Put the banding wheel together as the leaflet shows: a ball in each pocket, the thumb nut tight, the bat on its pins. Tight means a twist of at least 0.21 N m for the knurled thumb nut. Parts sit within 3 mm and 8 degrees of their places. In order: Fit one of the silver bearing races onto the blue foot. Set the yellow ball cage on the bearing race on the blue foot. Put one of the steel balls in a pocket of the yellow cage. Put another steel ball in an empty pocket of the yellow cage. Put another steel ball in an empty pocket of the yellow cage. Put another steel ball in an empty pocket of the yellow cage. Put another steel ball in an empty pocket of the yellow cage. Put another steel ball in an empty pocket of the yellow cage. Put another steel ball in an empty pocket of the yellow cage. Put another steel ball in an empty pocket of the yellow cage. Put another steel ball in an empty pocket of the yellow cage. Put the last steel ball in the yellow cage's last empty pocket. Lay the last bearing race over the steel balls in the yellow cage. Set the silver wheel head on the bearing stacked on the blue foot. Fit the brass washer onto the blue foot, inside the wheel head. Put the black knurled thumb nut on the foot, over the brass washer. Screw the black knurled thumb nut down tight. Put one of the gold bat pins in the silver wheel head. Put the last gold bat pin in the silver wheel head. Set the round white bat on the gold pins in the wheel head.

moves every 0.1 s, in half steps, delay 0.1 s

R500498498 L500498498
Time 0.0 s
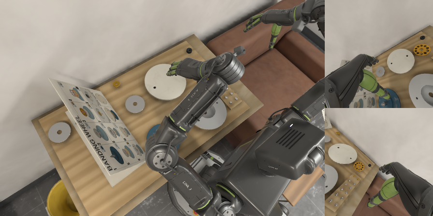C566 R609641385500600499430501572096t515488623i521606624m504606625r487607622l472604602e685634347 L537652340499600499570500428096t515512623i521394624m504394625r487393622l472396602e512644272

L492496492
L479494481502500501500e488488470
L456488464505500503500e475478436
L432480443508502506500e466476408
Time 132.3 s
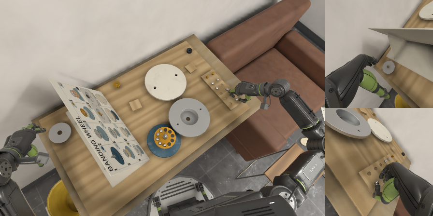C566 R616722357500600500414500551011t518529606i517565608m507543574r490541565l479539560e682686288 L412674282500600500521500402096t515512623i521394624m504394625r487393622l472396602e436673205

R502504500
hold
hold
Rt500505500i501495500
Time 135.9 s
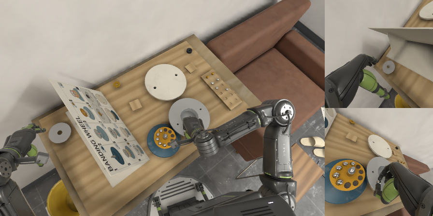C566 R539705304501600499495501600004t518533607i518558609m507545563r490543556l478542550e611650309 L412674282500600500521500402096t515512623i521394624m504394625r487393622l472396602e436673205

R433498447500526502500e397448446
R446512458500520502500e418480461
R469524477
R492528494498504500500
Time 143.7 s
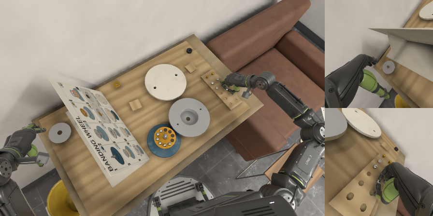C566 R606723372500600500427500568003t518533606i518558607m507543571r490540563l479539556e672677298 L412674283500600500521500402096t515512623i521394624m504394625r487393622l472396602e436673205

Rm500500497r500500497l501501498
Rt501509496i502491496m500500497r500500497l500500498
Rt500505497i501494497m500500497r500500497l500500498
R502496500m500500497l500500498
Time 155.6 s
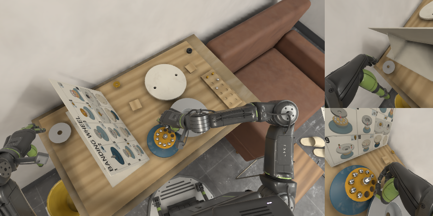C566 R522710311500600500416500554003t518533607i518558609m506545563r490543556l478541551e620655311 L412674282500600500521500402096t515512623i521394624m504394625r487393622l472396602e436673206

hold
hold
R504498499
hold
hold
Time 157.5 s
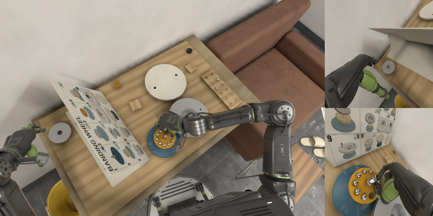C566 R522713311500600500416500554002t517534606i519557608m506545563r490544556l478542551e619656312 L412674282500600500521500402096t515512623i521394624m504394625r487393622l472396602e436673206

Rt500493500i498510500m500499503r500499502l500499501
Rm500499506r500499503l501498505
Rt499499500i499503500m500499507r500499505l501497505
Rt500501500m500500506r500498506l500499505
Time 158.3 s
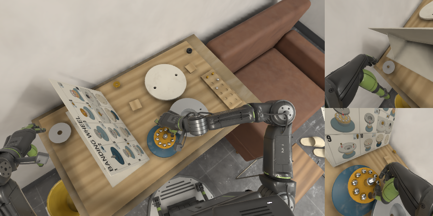C566 R523711312500600500416500555011t518528606i517566608m506544573r490540564l478540558e621656311 L412674283500600500521500402096t515512623i521394624m504394625r487393622l472396602e436673206

R570498571500522500500l500500501e560504499
R589506589500528500500e571508496
R594508593500530500500e573514494
R594508593500530500500e568518491
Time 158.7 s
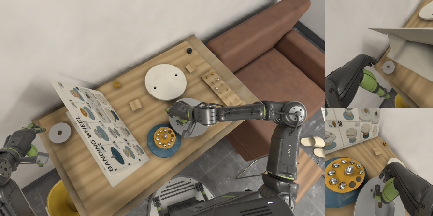C566 R539711328500600499427500568011t518529606i517565608m506544574r490540566l478540559e636658310 L412674283500600500521500402096t515512623i521394624m504394625r487393622l472396602e436673205

R592506594502530500500e560520491
R593506596502530500500e553516488
R595508597500530500500
R597508595500530500500
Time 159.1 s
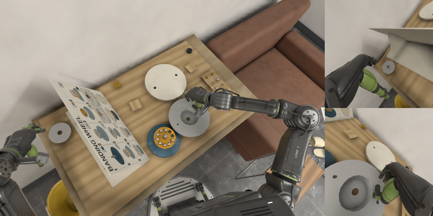C566 R559713350499600500445500583011t518529606i517565608m506544574r490540566l478539559e649662308 L412674282500600500521500402096t515512623i521394624m504394625r487393622l472396602e436673205

R594508593501530498500
R595506595501530498500e521512495
R592506594500528500500e515510496
R589506589500528500500e506512500
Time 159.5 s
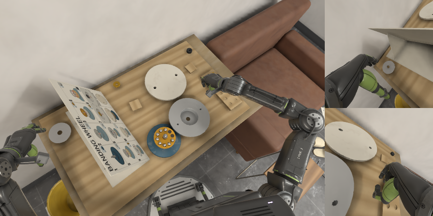C566 R580715371500600499465501594011t518529606i517565608m506544574r490540566l478539559e654666307 L412674283500600500521500402096t515512623i521394624m504394625r487393622l472396602e436673205

R580508578502526500500e501514504
R558510557502518500500e497512505
R533510533502508500500e499508502
R513506511
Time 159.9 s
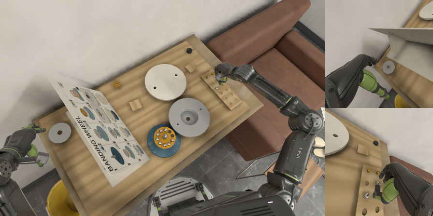C566 R595717386500600499480501598011t518529606i517565608m506544574r490540566l478540559e654668307 L412674283500600500521500402096t515512623i521394624m504394625r487393622l472396602e436673205

R504500501
hold
hold
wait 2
R500498498
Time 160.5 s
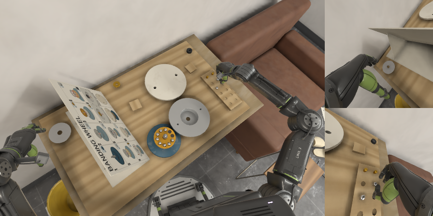C566 R596718387500600500480500598011t518529606i517565608m506544574r490540566l478540559e654669307 L412674282500600500521500402096t515512623i521394624m504394625r487393622l472396602e436673205

hold
hold
hold
R503510497
R503524495
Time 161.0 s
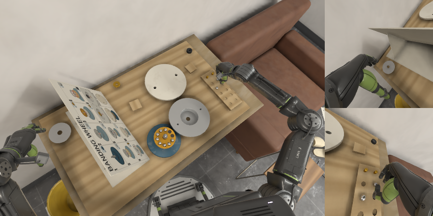C566 R595718387500600500480500598011t518529606i517565608m506544574r490540566l478540559e654669308 L412674282500600500521500402096t515512623i521394624m504394625r487393622l472396602e436673205

R503524495
R503518497
hold
hold
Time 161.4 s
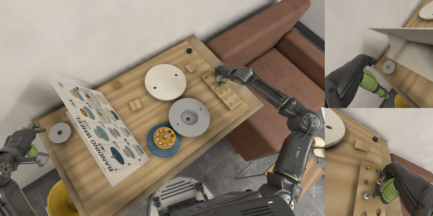C566 R596723386500600500480500598011t518529606i517565608m506544574r490540566l478540559e655671308 L412674283500600500521500402096t515512623i521394624m504394625r487393622l472396602e436673205

R501498498
Rt500505500i501494500
hold
Ri501494500
Rt500499500i501494500
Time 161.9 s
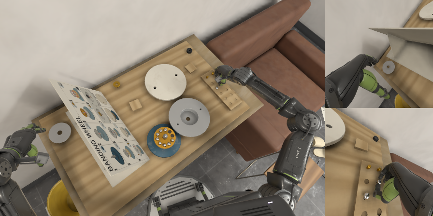C566 R596723386500600500480500598004t518532607i518560608m506544574r490540566l478540559e655671308 L412674282500600500521500402096t515512623i521394624m504394625r487393622l472396602e436673205

Rt500499499i500498499
Rt501505497i501494496m500500498r500500498l501500499
Rt501511494i502491493m500500497r500500497l501500497
Rt501512494i502489493m500500497
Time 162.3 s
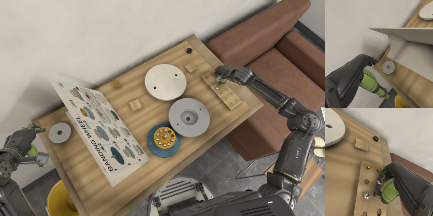C566 R596723386500600500480500598004t518532606i519558608m506544573r490540565l479540559e655671308 L412674283500600500521500402096t515512623i521394624m504394625r487393622l472396602e436673205

Rt501513494i502487493m500500497r500500497l501500498
Rt501511495i502488494m500500497r500500497l501501498
Rt500507496i501492496m500500497l501501498
R502496500t500505497i501493497m500500497r500500497l500500498
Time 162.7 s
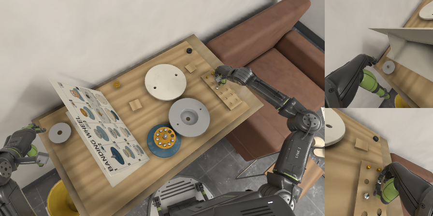C566 R596723386500600500480500598003t518533606i519558608m506544569r490540561l479540555e655671308 L412674282500600500521500402096t515512623i521394624m504394625r487393622l472396602e436673205

R502494500m500500497l500500498
R502492500m500500497r500501497l500500498
R501492498m500500497l500501498
hold
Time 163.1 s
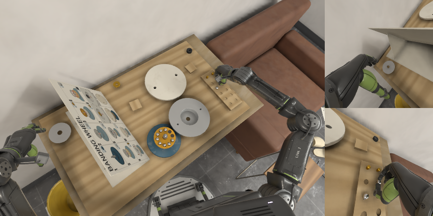C566 R596722386500600500480500598003t518533606i518558609m506544565r490541558l479540553e655670308 L412674282500600500521500402096t515512623i521394624m504394625r487393622l472396602e436673205

Rm500501498r500501499l500501499
R502498500
hold
R502490500i501493496r499501499
R502474500
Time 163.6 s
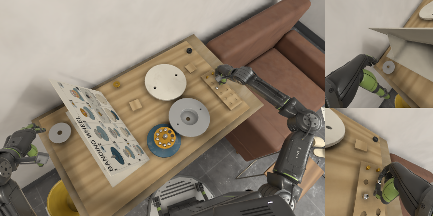C566 R596722386500600500480500598004t518533607i518558608m506545563r490542557l478542551e655670308 L412674283500600500521500402096t515512623i521394624m504394625r487393622l472396602e436673205

R495456487500498500500t500506497
R479446468500492500500
R462454450500484500500e505474488
R447474431500478500500
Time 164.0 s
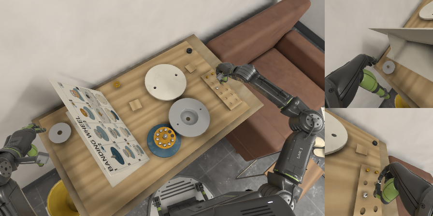C566 R592713382500600500476500597004t518533607i518558608m506545563r490542556l478542551e655666306 L412674283500600500521500402096t515512623i521394624m504394625r487393622l472396602e436673205

R437492417500474500500
R435496416500470500500t500507496i502492496
R435494416498470500500t500508495i502491495
R435494416498472500500t500510495i502489494e492486500
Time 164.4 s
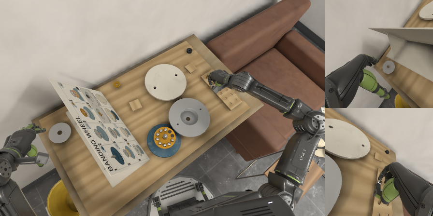C566 R576711362501600500454500589004t518533607i519558609m506545563r490542556l478542551e656664305 L412674282500600500521500402096t515512623i521394624m504394625r487393622l472396602e436673205

R435494416498472500500t501510494i502489493e486484502
R437496415498470500500t501511494i502488493e483488504
R437496415500470502500t500507496i501492495r500501499l500500499e479488505
R435494416500472502500t500505497i500493496
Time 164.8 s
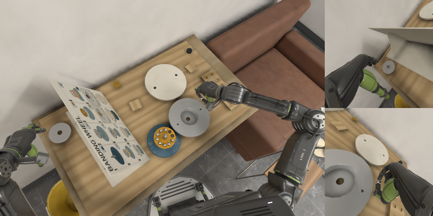C566 R563710346501600500438500578003t518533607i518558609m506545563r490542556l478542551e652661306 L412674282500600500521500402096t515512623i521394624m504394625r487393622l472396602e436673205

R435494416498472500500t500506497
R435494416498470500500t500505497
R437496415500470500500
R437496415500472500500e449482509
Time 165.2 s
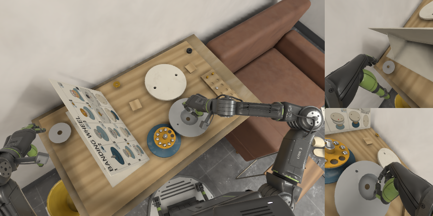C566 R548709327500600500422500563004t518533607i518558609m506545563r490543555l478542550e643659309 L412674282500600500521500402096t515512623i521394624m504394625r487393622l472396602e436673206

R437494417498472500500e444482508
R440494418499472502500e442486507
R449498431500478502500
R465502453500486500500
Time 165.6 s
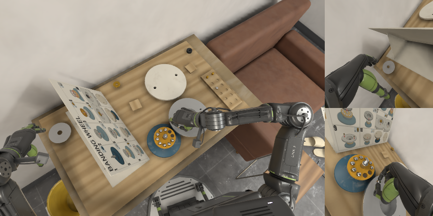C566 R534708309500600500411500545004t518533607i518558609m506545563r490543555l478542550e631655310 L412674282500600500521500402096t515512623i521394624m504394625r487393622l472396602e436673205

R483502473498492500500
R496500491
hold
hold
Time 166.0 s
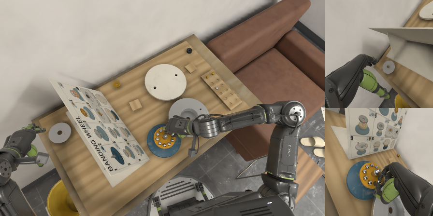C566 R530709305500600500408501540004t518533607i518558609m506545563r490543555l478542550e628655311 L412674283500600500521500402096t515512623i521394624m504394625r487393622l472396602e436673206

hold
R501504498
R501510498
R501512498
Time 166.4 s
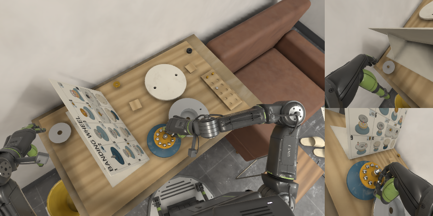C566 R530710305500600499409501540004t518533607i518558609m506545563r490543555l478542550e628656311 L412674282500600500521500402096t515512623i521394624m504394625r487393622l472396602e436673205

R501512498t500504498i501495497
R501508498t500501499i500498499
Rt500499500i500501500
Rt500496500i500503500
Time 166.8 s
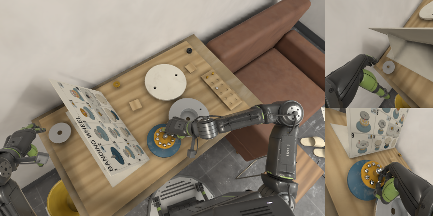C566 R530712304500600499408500540004t518533607i518559609m506545563r490543555l478542550e627657311 L412674283500600500521500402096t515512623i521394624m504394625r487393622l472396602e436673205

Rt500494500i499505499
Rt500496500i499506499m500499505r500498504l501498504
Rt500499500m500499506r500499505l501498506
Ri500502500m500501507r500499504l500499504
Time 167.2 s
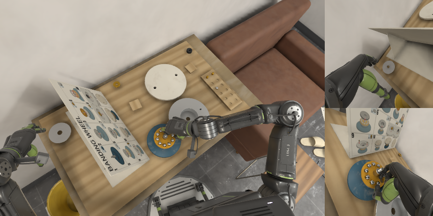C566 R530712304500600499408500540012t518528607i517565608m506544567r490542559l479540554e627657311 L412674282500600500521500402096t515512623i521394624m504394625r487393622l472396602e436673205

R504496499m500500506r501497504l500500502
R507484502m500500505r500497504l500500502
R513474511500502500500
R539480539500506500500m500500502r500500502l500500502
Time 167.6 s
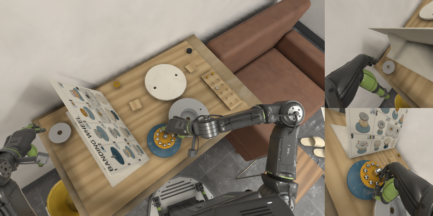C566 R532709306500600499409501541012t518528607i518566608m506544573r490539564l478540557e629656311 L412674282500600500521500402096t515512623i521394624m504394625r487393622l472396602e436673205

R566492570502510501500l500500502e568512493
R583500588500512500500r500501501e580520490
R588500593500514500500r500501501e577526486
R590500594500514500500r500501501l501500501e572528483
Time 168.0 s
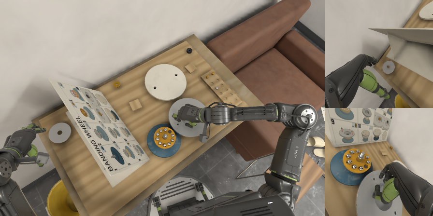C566 R547709323500600500413500549012t518528607i518566608m506544574r490540565l478540559e645661309 L412674283500600500521500402096t515512623i521394624m504394625r487393622l472396602e436673206

R589498595500514500500r500500501e563524482
R589500597500514500500r500500501
R590500594501514498500
R590500594501514498500
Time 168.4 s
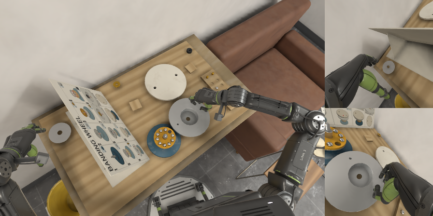C566 R567709345500600499418500558012t518528607i518566608m506544574r490540566l479540559e658667305 L412674282500600500521500402096t515512623i521394624m504394625r487393622l472396602e436673205

R589500595500514500500
R589500595500514500500e520514491
R586500592502512500500e511510495
R568512573502510500500e504512501
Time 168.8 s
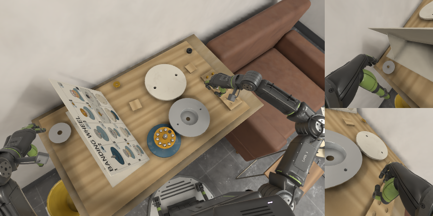C566 R586710366500600499424500565012t518528607i518566608m506544574r490540566l479540559e662670303 L412674283500600500521500402096t515512623i521394624m504394625r487393622l472396602e436674206

R550526551502508500500
R527534526
R510532506
R501518498
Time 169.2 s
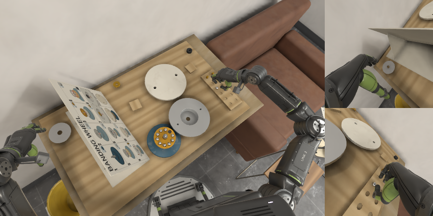C566 R593717373500600500427500568012t518528607i518566608m506544574r490540566l479540560e663674303 L412674283500600500521500402096t515512623i521394624m504394625r487393622l472396602e436673205

R501504498500500500500
hold
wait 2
R502506500
R502514500
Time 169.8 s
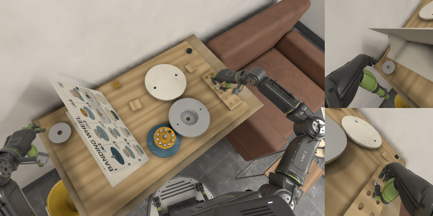C566 R593718373500600500427500568012t518528607i518566608m506544574r490540566l479540560e663675303 L412674282500600500521500402096t515512623i521394624m504394625r487393622l472396602e436673205

R502518500
R502518500
R502516500
R502510500
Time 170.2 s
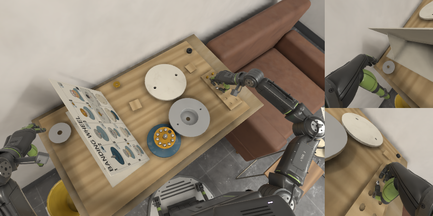C566 R593722373500600500427500568012t518528607i518566608m506544574r490540566l479540560e664676304 L412674283500600500521500402096t515512623i521394624m504394625r487393622l472396602e436673205

hold
hold
Rt500505500i501495500
R501498498
